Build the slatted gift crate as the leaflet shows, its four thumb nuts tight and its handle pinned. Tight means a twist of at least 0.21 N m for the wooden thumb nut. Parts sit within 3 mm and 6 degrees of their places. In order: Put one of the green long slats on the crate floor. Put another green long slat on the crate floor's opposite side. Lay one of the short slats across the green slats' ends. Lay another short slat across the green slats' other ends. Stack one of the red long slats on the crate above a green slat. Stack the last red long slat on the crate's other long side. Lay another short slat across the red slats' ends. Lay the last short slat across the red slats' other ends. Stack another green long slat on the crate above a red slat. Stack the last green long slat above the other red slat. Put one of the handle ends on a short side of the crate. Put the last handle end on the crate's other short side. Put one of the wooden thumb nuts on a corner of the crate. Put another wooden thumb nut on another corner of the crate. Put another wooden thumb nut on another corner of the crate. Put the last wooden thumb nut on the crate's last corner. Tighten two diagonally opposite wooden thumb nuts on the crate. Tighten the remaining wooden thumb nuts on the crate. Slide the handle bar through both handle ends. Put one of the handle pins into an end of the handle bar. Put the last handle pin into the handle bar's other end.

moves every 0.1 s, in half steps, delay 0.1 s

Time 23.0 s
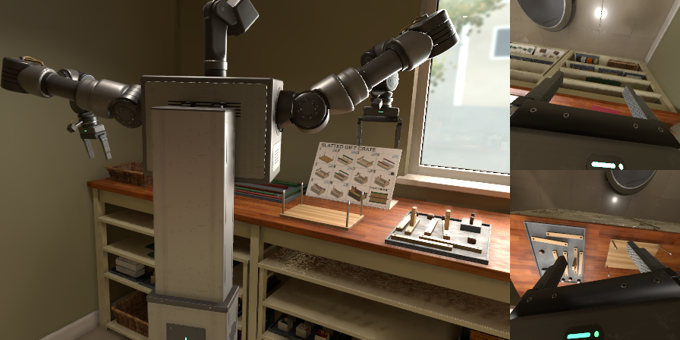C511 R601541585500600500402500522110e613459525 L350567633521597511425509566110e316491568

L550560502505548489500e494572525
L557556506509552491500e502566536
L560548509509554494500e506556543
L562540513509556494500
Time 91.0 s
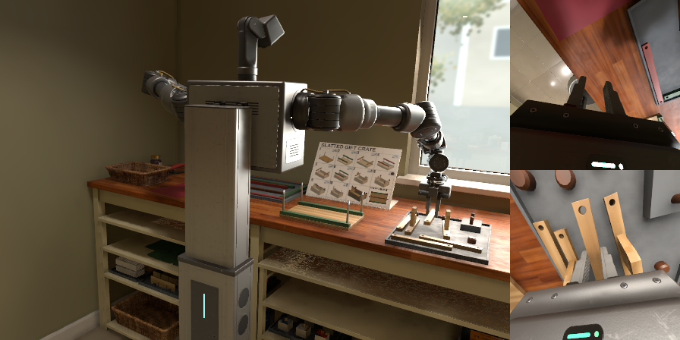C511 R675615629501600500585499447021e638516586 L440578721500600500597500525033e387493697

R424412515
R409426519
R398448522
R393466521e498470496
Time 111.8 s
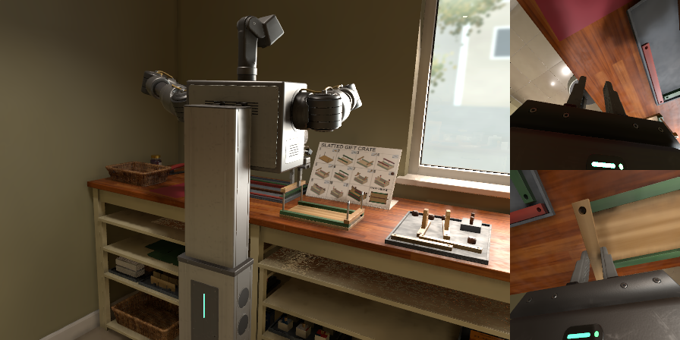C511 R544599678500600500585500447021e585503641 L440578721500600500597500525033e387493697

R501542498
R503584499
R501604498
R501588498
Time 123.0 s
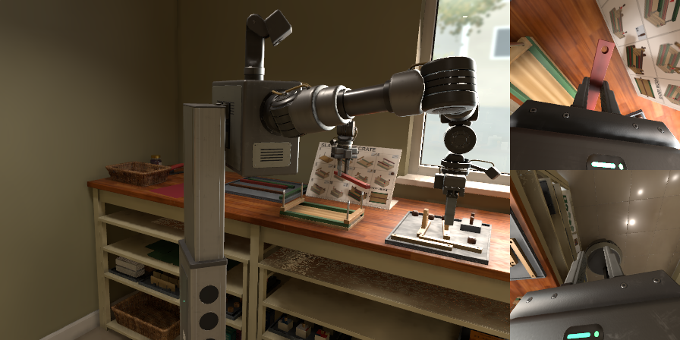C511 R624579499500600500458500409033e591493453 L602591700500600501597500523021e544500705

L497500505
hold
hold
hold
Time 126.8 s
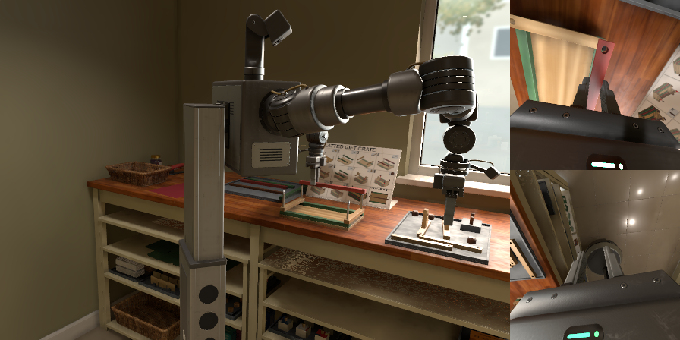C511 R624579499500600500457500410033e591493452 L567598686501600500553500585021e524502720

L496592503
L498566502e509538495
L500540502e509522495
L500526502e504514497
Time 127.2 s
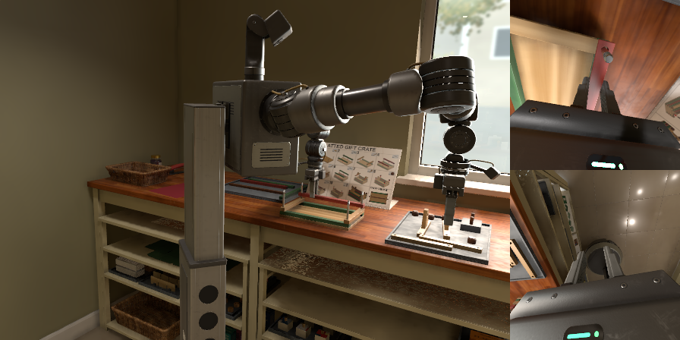C511 R624579499500600500457500410033e591493452 L566614686500600500553500585021e526511720

Le506506497
L499506504
hold
hold
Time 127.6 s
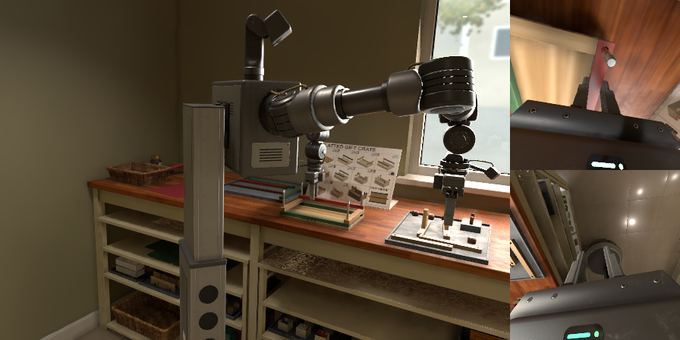C511 R624579499500600500457500410033e591493452 L566615686501600500553500585021e527513719

hold
L498502502500500502515
L496500503500500502512
hold
L498498502
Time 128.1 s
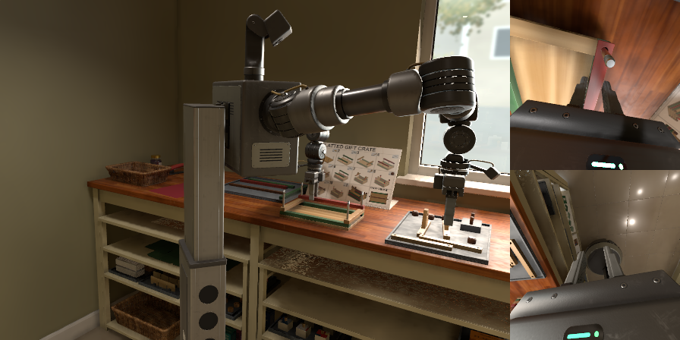C511 R624579499500600500457500410033e591493452 L566615686500600500553500585028e527513719

hold
hold
hold
hold
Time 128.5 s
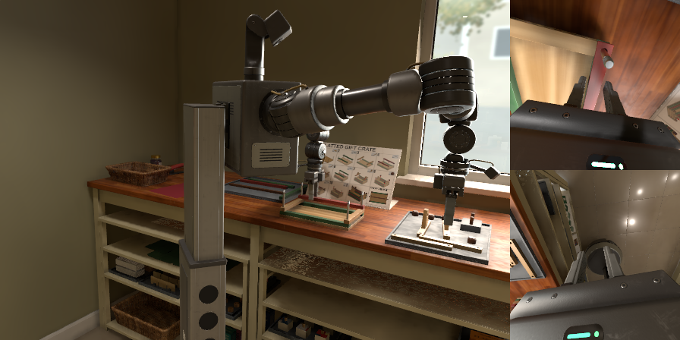C511 R624579499500600500457500410033e591493452 L566615686500600500553500585033e527512719

L500500500
hold
hold
E502500
E516500
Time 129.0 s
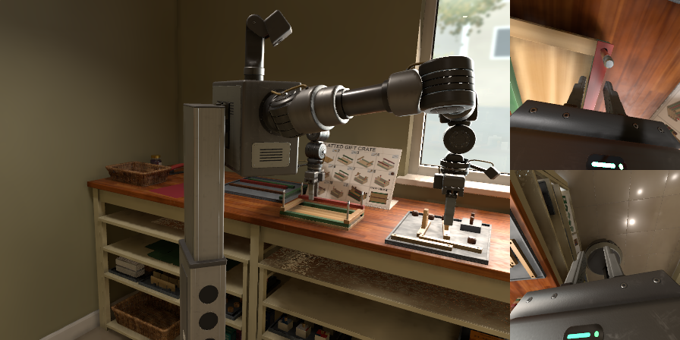C511 R624579499500600500457500410033e591493452 L566615686500600500553500585033e527512719

E543501
E577501
E609502
E633502
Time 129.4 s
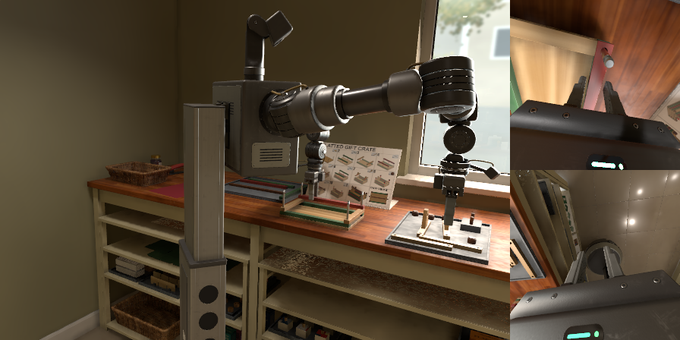C511 R624579499500600500457500410033e591493452 L566615686500600500553500585033e527512719

E648502
E650502
E639502
E615502
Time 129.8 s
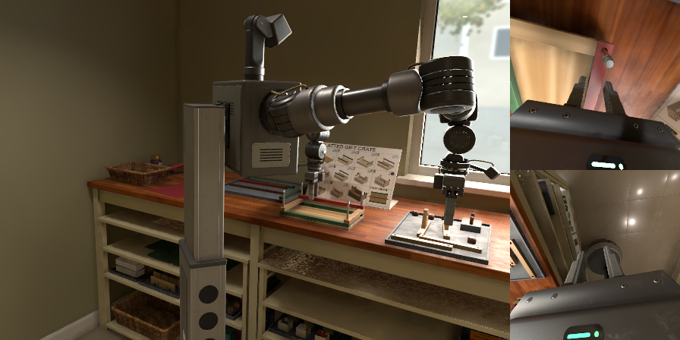C511 R624579499500600500457500410033e591493452 L566615686500600500553500585033e527512719

E582502
hold
hold
hold
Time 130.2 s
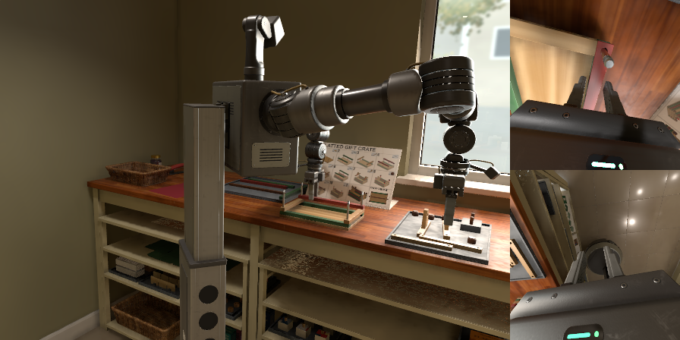C511 R624579499500600500457500410033e591493452 L566615686500600500553500585033e527512719

hold
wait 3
L500478500
L500454500
L499420503500502500500
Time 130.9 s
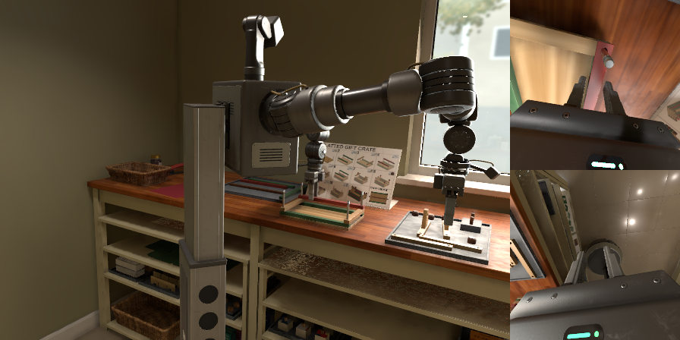C511 R624579499500600500457500410033e591493452 L566614686500600500553500585033e527512720

L495404508500510500503
L486410534500534500500
L473436566500562500496e434456527
L463468596500584500500e422470530
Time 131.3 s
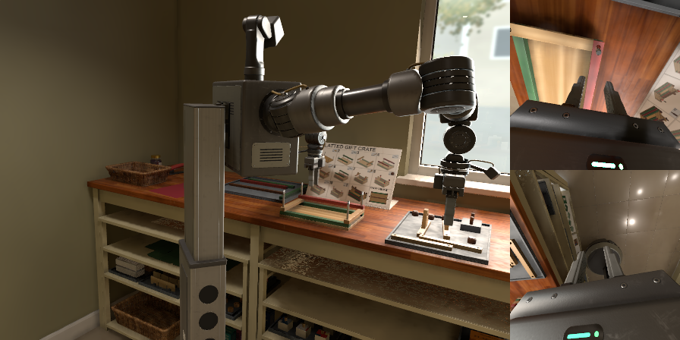C511 R624579499500600500457500410033e591493452 L566600687501600500557500582036e521502722

L458488611500594500500e417488530
L456504612501598502500e423500527
L460508602501598502500e437506520
L464514598502598499500e447508514
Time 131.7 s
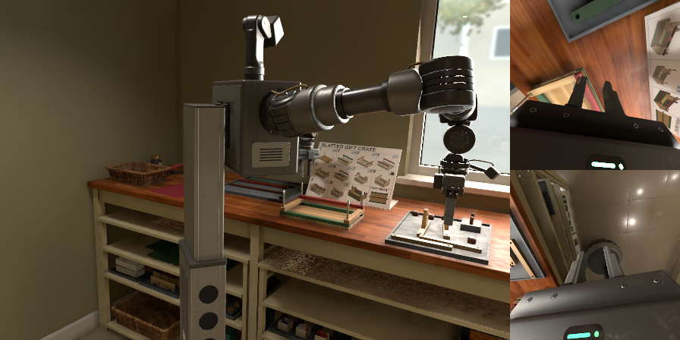C511 R624578499500600500457500410033e591493452 L557594708500600499595500533031e506499728

L466516597502600499500e446520515
L462522601502600499500
L458522606500600500500
L458528611500600500500e465522508
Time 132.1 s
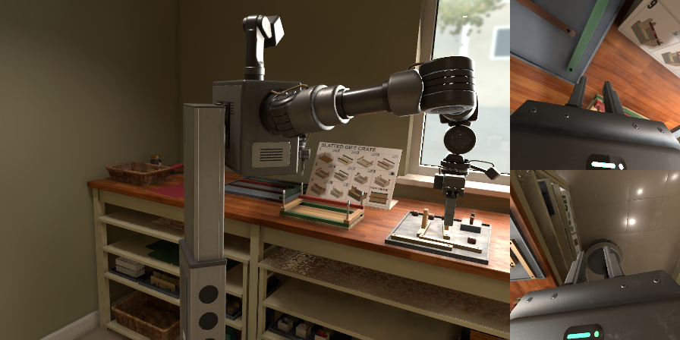C511 R624579499500600500457500410033e591493452 L551597727500600499595500468031e495502730

L461528611502602499500e477528505
L460528610502600499500e482530504
L461526609502600499500e498526501
L458528611502600499500e506528501
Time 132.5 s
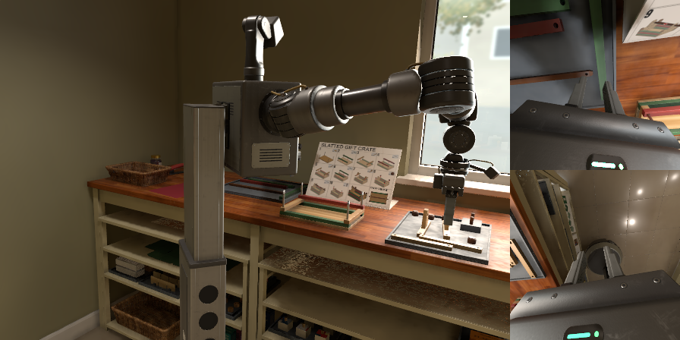C511 R624579499500600500457500410033e590493452 L543602748500600499555499416031e490507732

L455530613502600499500e520528497
L454532611503600501500e533538496
L459530605502596499500e553540491
L466528589502584499500e563550487
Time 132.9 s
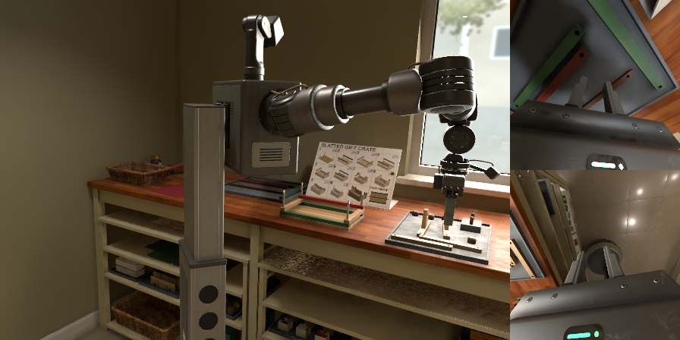C511 R624579499500600500457500410033e591493452 L534608770500600499492499400031e494512731

L473526571502568499500
L486528539503540501500
L496526517503518501500
L501518502
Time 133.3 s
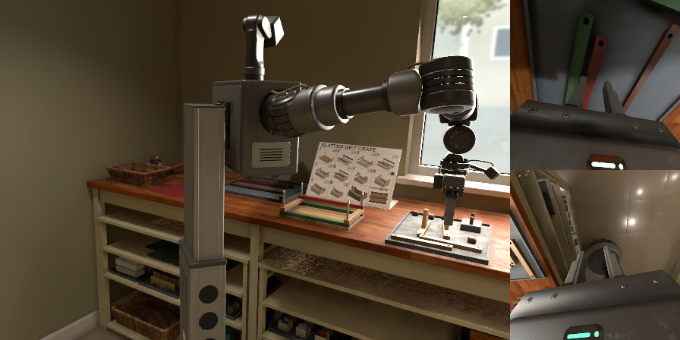C511 R624579499500600500457500410033e591493452 L528613784500600500448500414031e505522728

L500508500500500500500
hold
hold
hold
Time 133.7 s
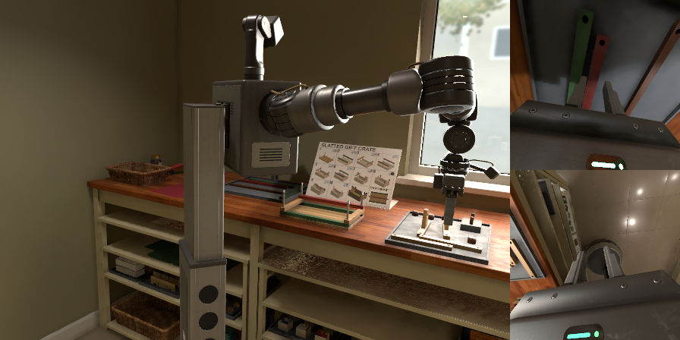C511 R624579499500600500457500410033e591493452 L528615784500600500447500415031e507524728

L502514499
L501528497
L499534498
L501528502
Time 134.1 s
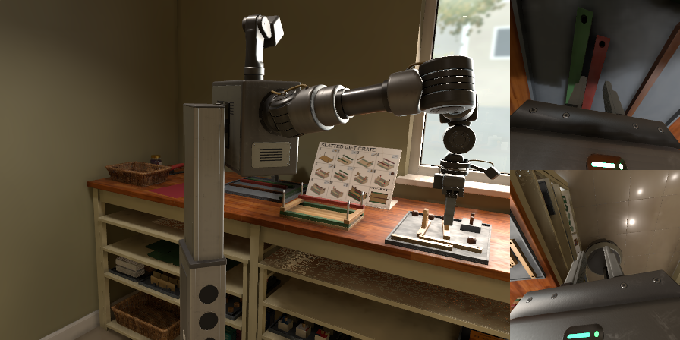C511 R624579499500600500457500410033e591493452 L528619784500600500447500415031e507526727

L501522502
L500520500
L499518498
L500514500
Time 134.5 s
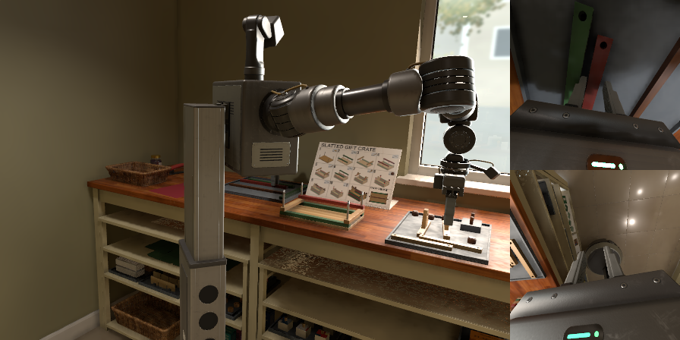C511 R624579499500600500457500410033e591493452 L528623784500600500447500415031e509531726

L500508500
hold
hold
L500500500500500500469
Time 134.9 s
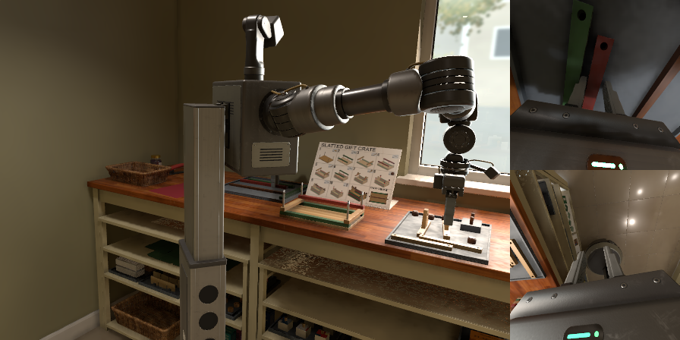C511 R624579499500600500457500410033e591493452 L528625784500600500447500415031e510533725

hold
hold
hold
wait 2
L501480494
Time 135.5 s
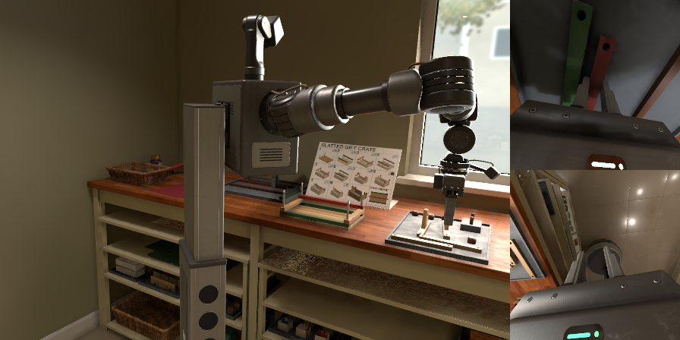C511 R624579499500600500457500410033e591493452 L528625784500600500447500415021e510533725

L504462483500498500500
L511444453
L516442424
L526440402
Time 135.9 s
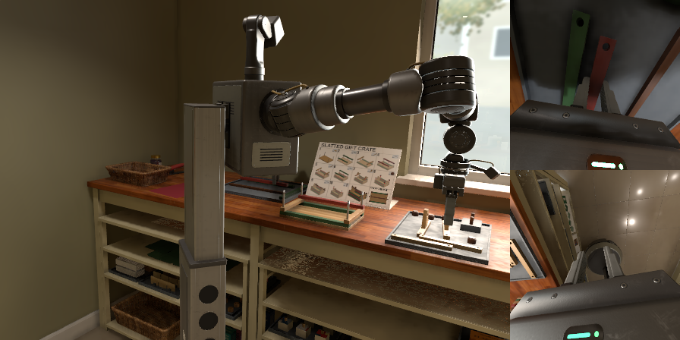C511 R624579499500600500457500410033e591493452 L529621782500600500448500415021e503524728

L530448392
L533458386
L533464383
L532464381
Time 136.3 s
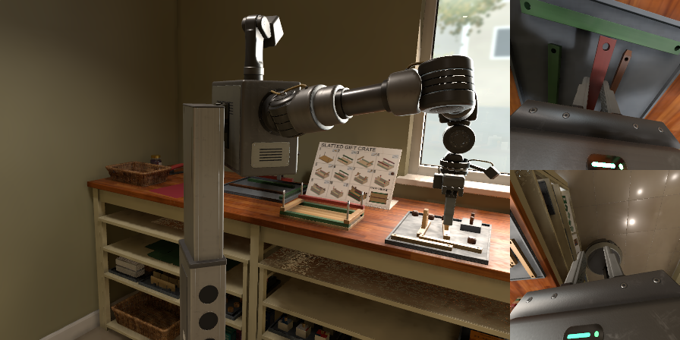C511 R624579499500600500457500410033e591493452 L535609761500600501448501415021e488514732

L531464382
L530470385498500501500
L533476386
L534478385
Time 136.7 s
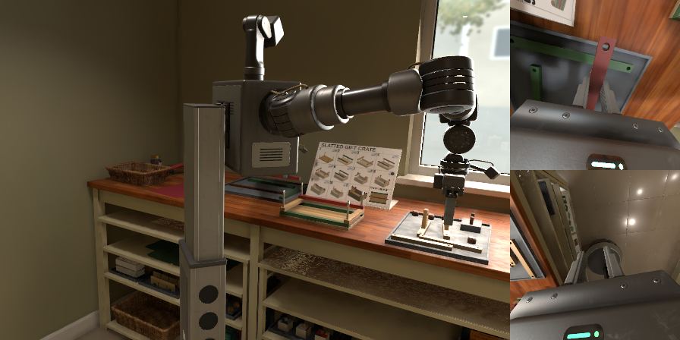C511 R624579499500600500457500410033e591493452 L540603742500600501448501415021e485512732

L533476383e545476496
L533474383e557464493
L534474385e570462487
L534476385e577464483
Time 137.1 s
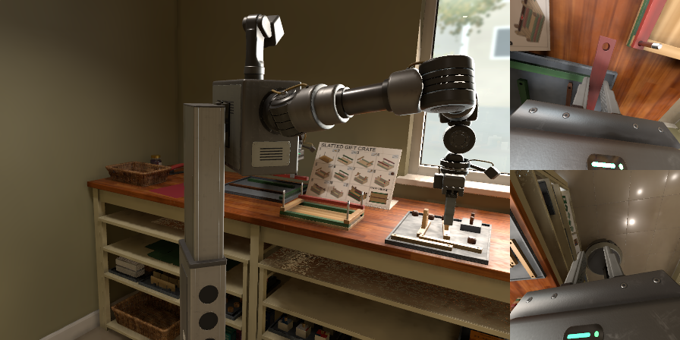C511 R624578499500600500457500410033e591493452 L548597717500600501447501415021e493508731

L535476386e586466475
L535472386e588468471
L538472387e595464463
L537472385e598456453
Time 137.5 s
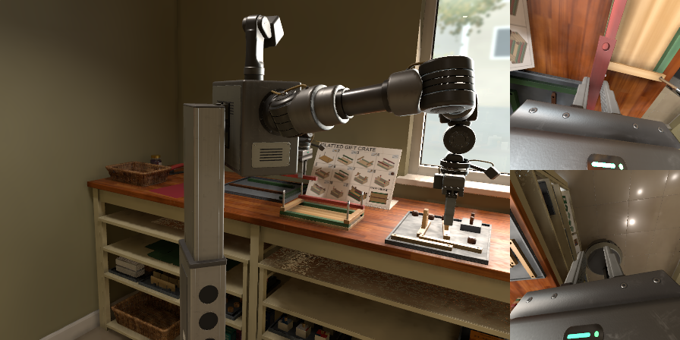C511 R624579499500600500457500410033e591493452 L554592695500600501448500415021e508501727

L533472386e599456443
L531474382
L535478382
L537480381
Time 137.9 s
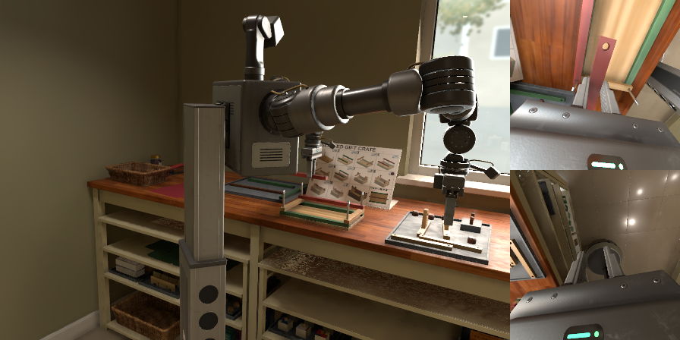C511 R624579499500600500457500410033e591493452 L561587673500600500448500415021e527493717

L540482381
L539488384e588482410
L537496385
L534508387
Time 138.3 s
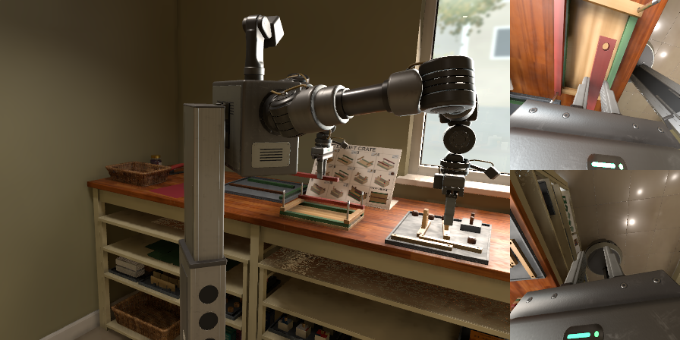C511 R624579499500600500457500410033e591493452 L569584650500600500448500415021e546490701

L531522391
L526542416
L517556447
L507552477
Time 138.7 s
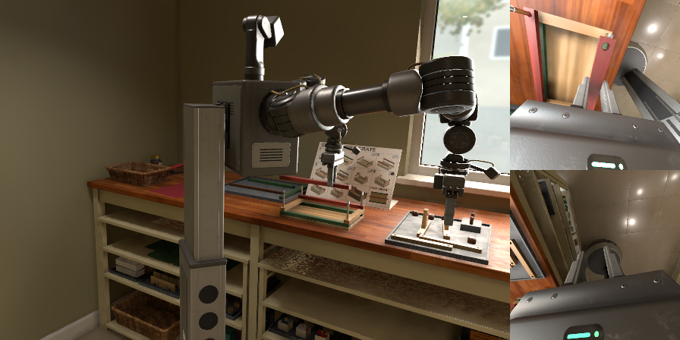C511 R624579499500600500457500410033e591493452 L575588630499600500448500415021e560493683

L500534493
L497516502
L497508502
L498504501
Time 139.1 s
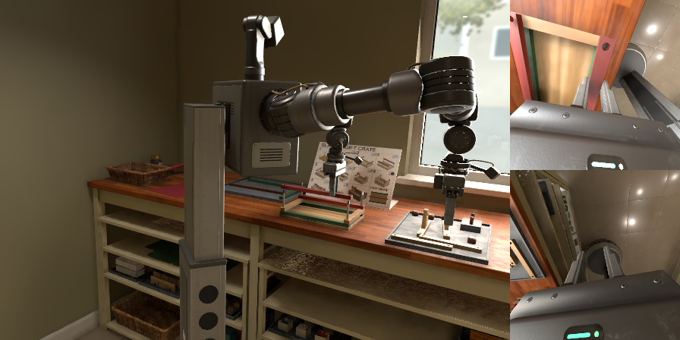C511 R624579499500600500457500410033e591493452 L576595627500600500448500415021e563500680

hold
hold
hold
hold
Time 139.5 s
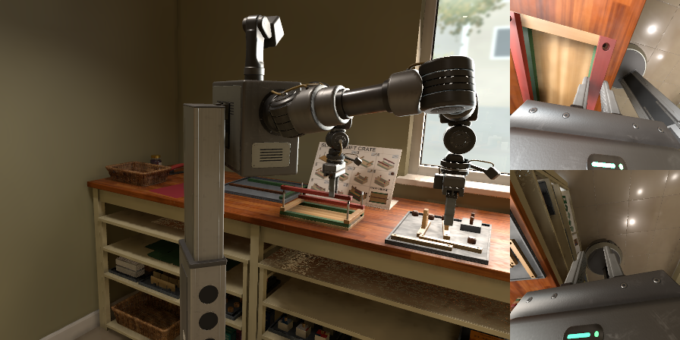C511 R624579499500600500457500410033e591493452 L576596627500600500448500415021e563500680

hold
L498510501
L498520501
L498520501
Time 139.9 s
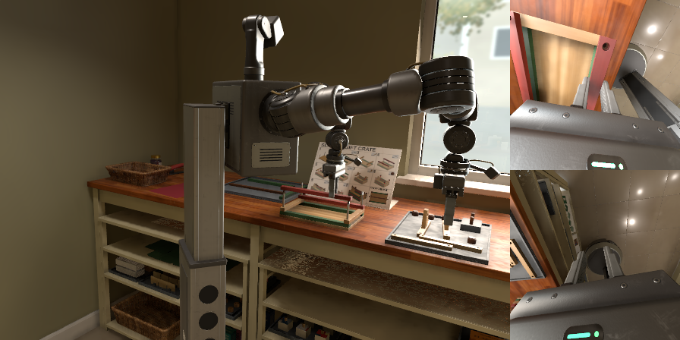C511 R624579499500600500457500410033e591493452 L575597627500600500447500415021e563501680

hold
hold
hold
L500538500
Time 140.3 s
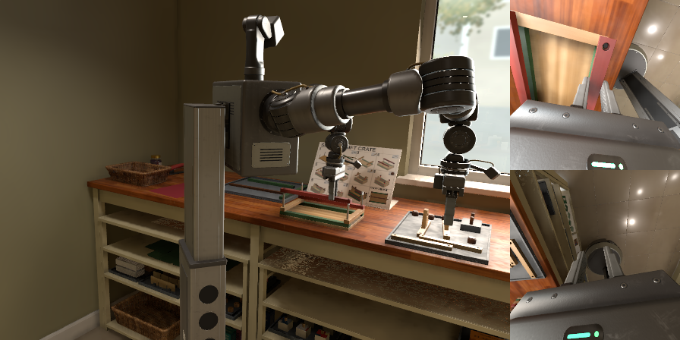C511 R624579499500600500457500410033e591493452 L576599627500600500448500415021e563503680

L500576500e509554488
L498588501
L499564503
L498542501
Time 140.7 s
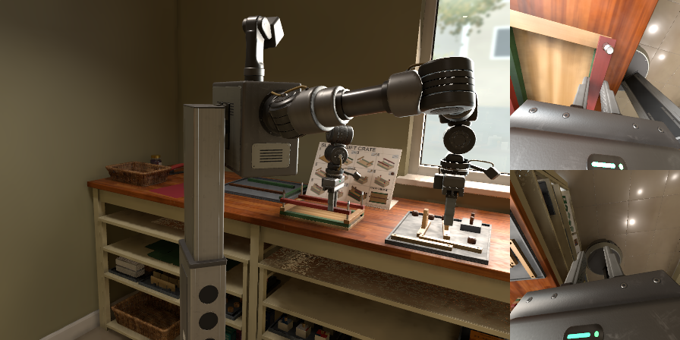C511 R624579499500600500457500410033e590494452 L576611627499600500448500415021e564511679

L497526499
L497512499
L498506501
hold
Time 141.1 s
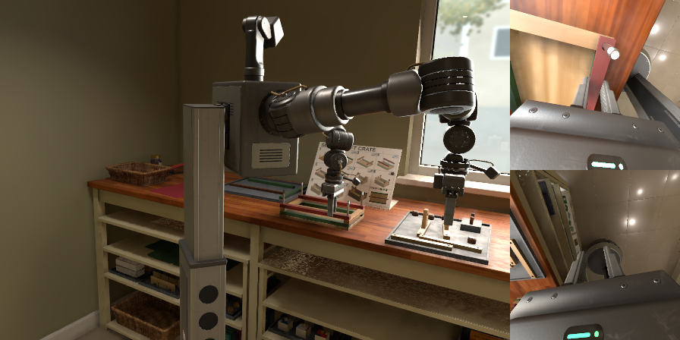C511 R624579499500600500457500410033e590493452 L576615627500600500448500415021e565515678

hold
L498502501500500500515
L498500501500500500512
hold
hold
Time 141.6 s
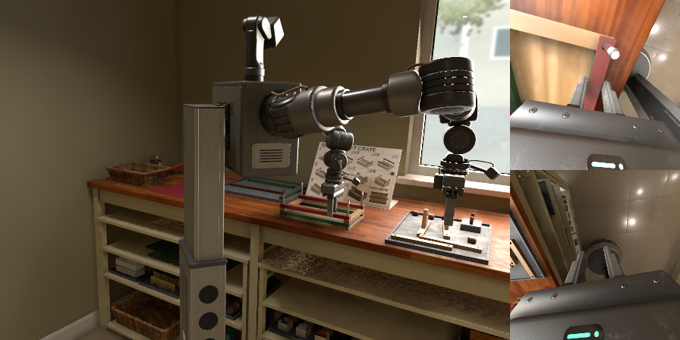C511 R624579499500600500457500410033e590494452 L575616627500600500447500415033e565515678

hold
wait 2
R504506518500500500504 L501478502
R510512539500502500500 L501458506500498500500
R519526568500502500497 L496440528500486500500
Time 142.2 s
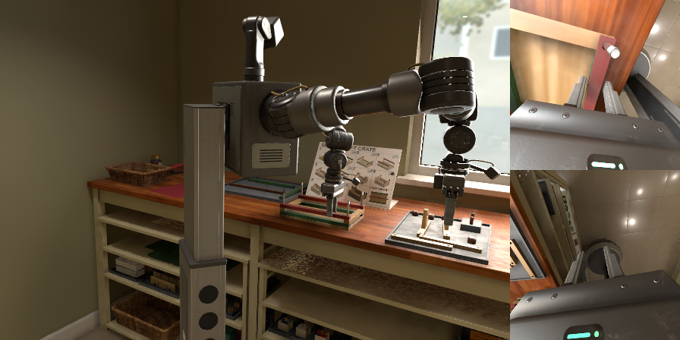C511 R624579500500600500457500410037e591494452 L575615627500600500447500415033e564515679

R526536587500504500500 L489440554500472500500
R533544602500504500500e565504594 L479442584500456500500
R536544607500506500500 L472450602500446500500
R535538606 L465454614500440500500
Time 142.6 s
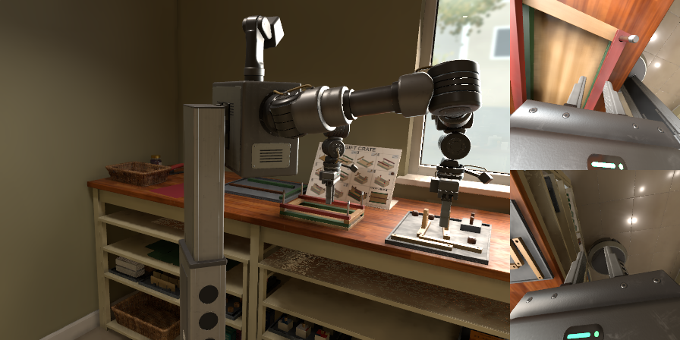C511 R629585514499600500455500411034e601494466 L574603636500600500462500408033e559506688

R531536603502504499500 L461456616500438500500
R531536603501504497500 L462458613501436502500e406466591
R533542602501506497500 L464462609501436502500e404468581
R535544603 L466464608501436502500e400472574
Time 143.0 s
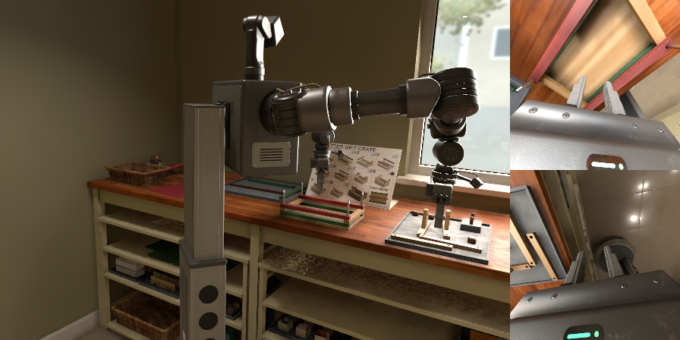C511 R636593535499600500453499412034e611497486 L567594658500600500502500400033e542500707

R536544600502506499500 L462464610500436500500e392482569
R534544604 L460464614500436500500e386486563
R532544605500506500500 L458466618500436500500e384490555
R533542607500506500500 L459468620501436502500e391478541
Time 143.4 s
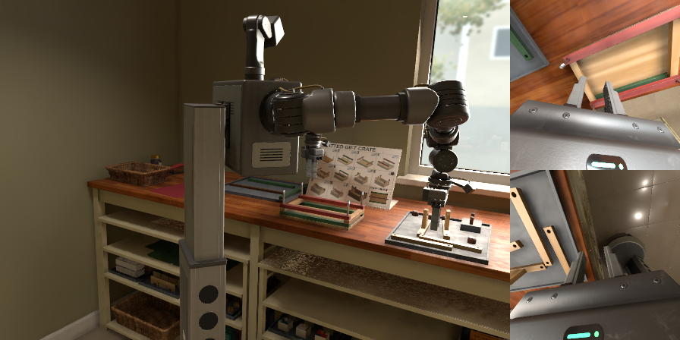C511 R642602554499600500449500414034e616504507 L560587679500600500544500410033e522495721

R536540604501506497500 L459468617501436502500e397478531
R534540592501504497500 L465466611500438500500
R526540573 L466468601500442500500
R516534542 L475476577501456502500
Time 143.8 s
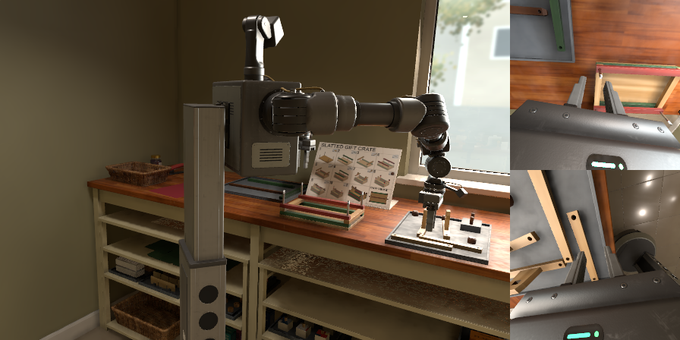C511 R649610575499600500447500415034e616513531 L552581702500600499578499437033e500493728

R507528515 L487484551501472502500
R503518498 L496492524503486501500
hold
hold
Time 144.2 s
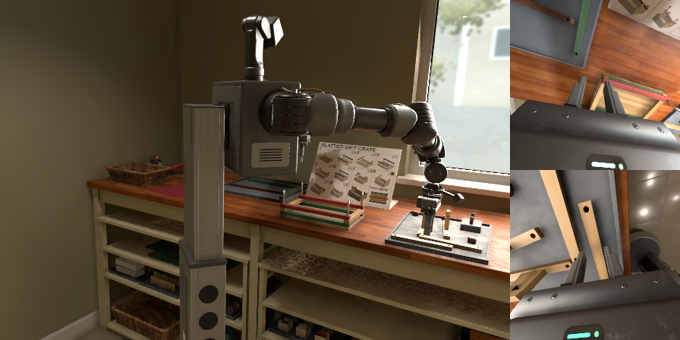C511 R650615580500600500446500416034e614518539 L548578714500600499590500456033e492494730

hold
hold
hold
hold
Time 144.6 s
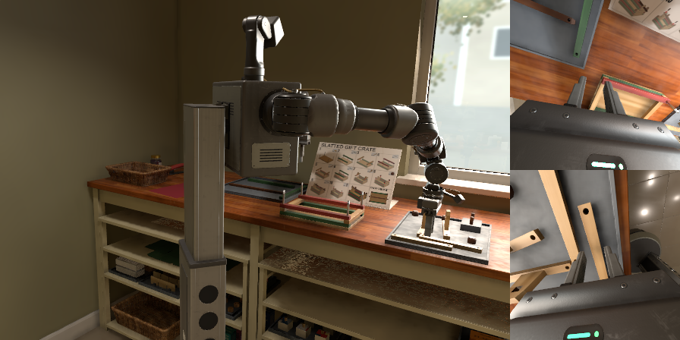C511 R651616580500600500446500416034e614518538 L548578714500600500590500456033e492494730

L502498499
hold
hold
hold
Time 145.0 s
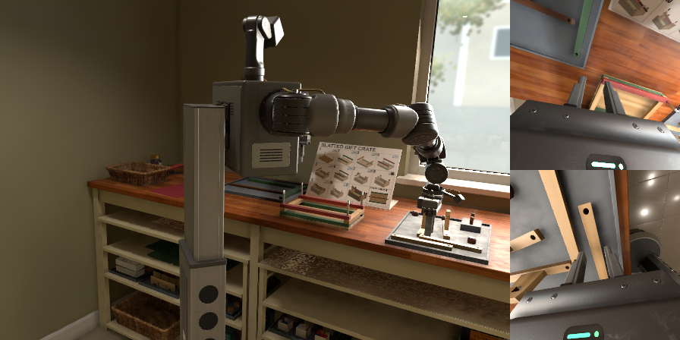C511 R651616580500600500446500416034e614518538 L549578714500600500590500456033e493494730

R497512502500498500500
R494526501
R496536500
R500536500
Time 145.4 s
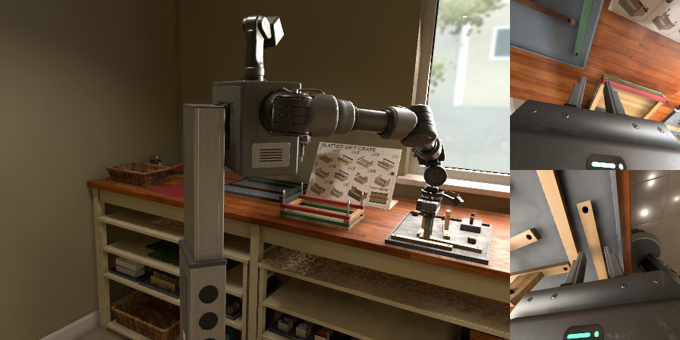C511 R650619580500600500447500415034e614520539 L549578714500600500590500456033e493494730

R500530500
R498524497
R499514498
hold
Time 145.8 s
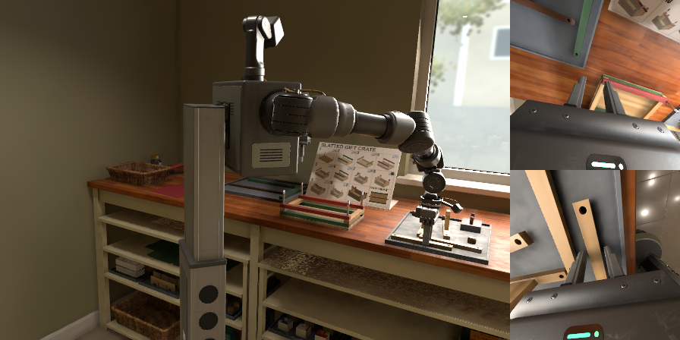C511 R650624580500600500447500415034e613524540 L549578714500600500590500456033e493493730

hold
R500500500500500500466
hold
hold
hold
